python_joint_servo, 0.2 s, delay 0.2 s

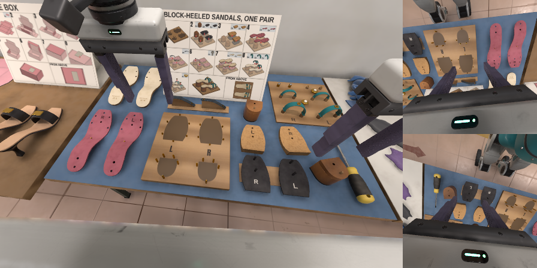R joints -18 122 39 132 -56 82 -128, 303 -260 204, 0 1 -100, -4 100 1, 78. L joints 123 37 -103 107 114 -88 67, 419 139 215, 7 0 -100, 2 100 0, 85. Torso joints 355. Head 3 55. Camera 142 3 463, 57 3 -82, 5 -100 0
right.servo_j([-0.315, 2.127, 0.686, 2.295, -0.969, 1.436, -2.226])
right.gripper.move(0.078)
left.servo_j([2.147, 0.639, -1.799, 1.876, 1.983, -1.532, 1.165])
left.gripper.move(0.085)
torso.move(0.355)
head.move(0.048, 0.958)

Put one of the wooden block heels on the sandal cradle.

right.servo_j([-0.354, 2.021, 0.589, 2.286, -1.119, 1.439, -2.343])
left.servo_j([2.174, 0.971, -1.859, 2.112, 1.856, -1.525, 1.063])
torso.move(0.357)
